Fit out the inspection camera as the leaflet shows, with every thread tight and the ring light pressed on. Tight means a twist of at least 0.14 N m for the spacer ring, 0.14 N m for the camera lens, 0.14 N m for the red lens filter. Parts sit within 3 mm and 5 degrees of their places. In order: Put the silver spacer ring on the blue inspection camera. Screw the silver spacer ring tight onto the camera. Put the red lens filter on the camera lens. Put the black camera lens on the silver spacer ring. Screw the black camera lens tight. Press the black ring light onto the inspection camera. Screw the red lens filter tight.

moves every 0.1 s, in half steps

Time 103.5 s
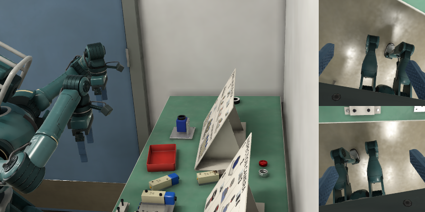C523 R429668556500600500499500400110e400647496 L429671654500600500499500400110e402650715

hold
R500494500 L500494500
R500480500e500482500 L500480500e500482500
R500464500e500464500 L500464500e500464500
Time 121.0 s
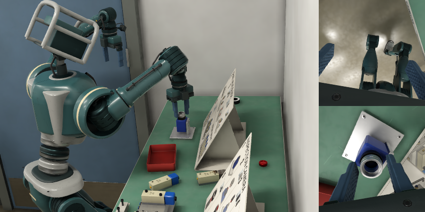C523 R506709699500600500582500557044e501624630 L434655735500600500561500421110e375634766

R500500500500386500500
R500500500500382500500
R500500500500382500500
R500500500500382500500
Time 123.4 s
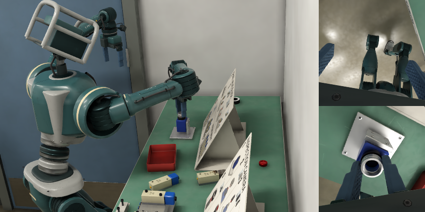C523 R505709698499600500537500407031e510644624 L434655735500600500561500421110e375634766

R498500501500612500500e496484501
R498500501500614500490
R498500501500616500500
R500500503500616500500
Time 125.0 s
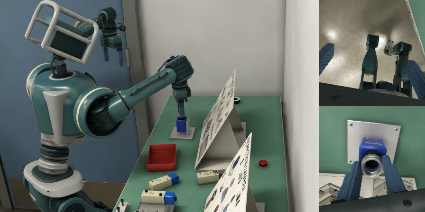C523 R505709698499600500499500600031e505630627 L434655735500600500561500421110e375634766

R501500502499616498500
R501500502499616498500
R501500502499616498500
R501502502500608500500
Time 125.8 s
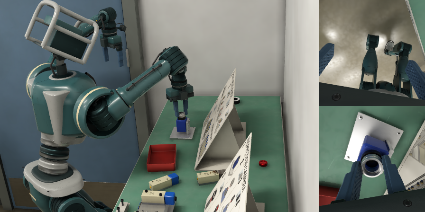C523 R505709698500600500592500538031e501624630 L434655735500600500561500421110e375634766

R501500502500498500514
R501500502500484500513
R500502500500464500500
R499502498500430500500
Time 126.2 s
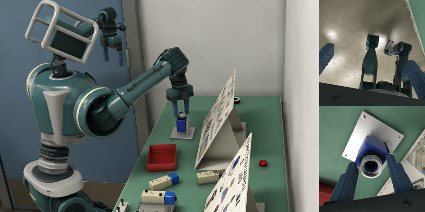C523 R505709699500600500583500556044e502625630 L434655735500600500561500421110e375634766

R499500498500398500500
R500500500500384500500e512518492
R503500500500382500500
R501500502500382500500
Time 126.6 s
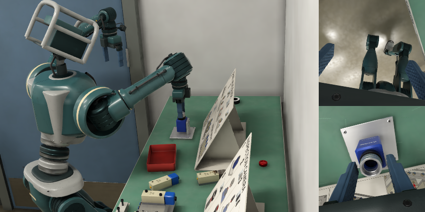C523 R506709699500600500510500599044e504629628 L434655735500600500561500421110e375634766

R500500500500384500500
R500500500500384500500
R500500500501382502500
R500500500500382500500e506514495
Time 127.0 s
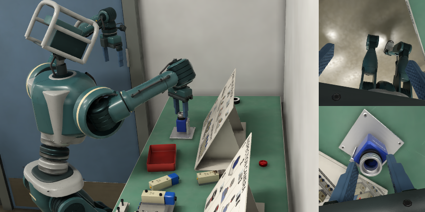C523 R506709699500600500429500570044e507634626 L434655735500600500561500421110e375634766

R502500499500382500500
R500500500500382500500
R500500500501382502500
R499500498500382500500
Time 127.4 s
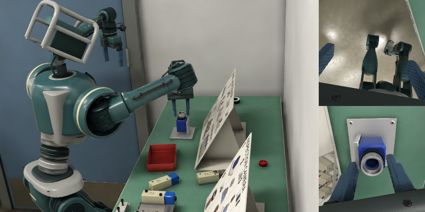C523 R506709699499600500401499488044e508638625 L434655735500600500561500421110e375634766

R500500500500382500500e503510497
R500500500500382500500
R500500500501384502500
R500500500501384502500
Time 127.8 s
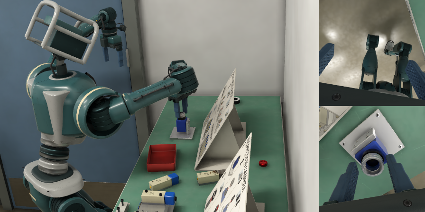C523 R505709699499600500448500415044e509641625 L434655735500600500561500421110e375634766

R500500500500384500500e503508500
R498500501500382500500
R498500501500382500500
R500500500500382500500
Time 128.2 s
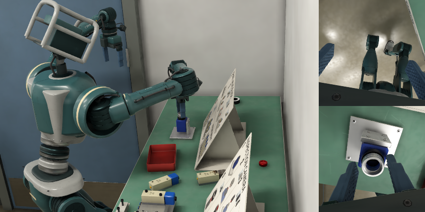C523 R505709699499600500534500406044e510643625 L434655735500600500561500421110e375634766

R503500500500392500480
R500500500500448500500
R500500500500512500500
R500500500500566500500e497488500
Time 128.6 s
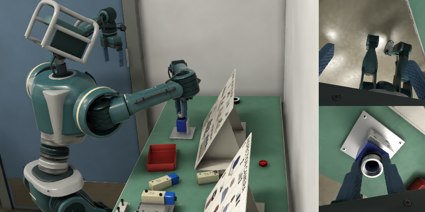C523 R505709699500600500553500415031e510645624 L434655735500600500561500421110e375634766

R498500501500600500500
R498500501500614500500
R497500503500616500500
R497500503500614500490e495484504
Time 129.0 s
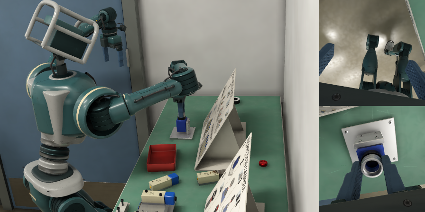C523 R505709698499600500471500404030e510643624 L434655735500600500561500421110e375634766

R497500503500616500500
R498500504500616500500
R498500504500616500500
R498500504500616500500e492484507
